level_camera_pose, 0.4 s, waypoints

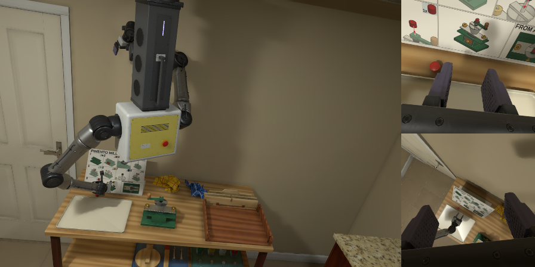R -432 318 1729, -36 81 46, 75 -4 66, 94. L -469 1209 1522, -5 60 80, 100 0 6, 44. Base. Camera 1315, 7 42 91, 99 -16 0
R392580682464581546575496566094 L383802631495560580600500506044 B500500500

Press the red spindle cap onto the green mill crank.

R392579682 L367811635482556581598500521044
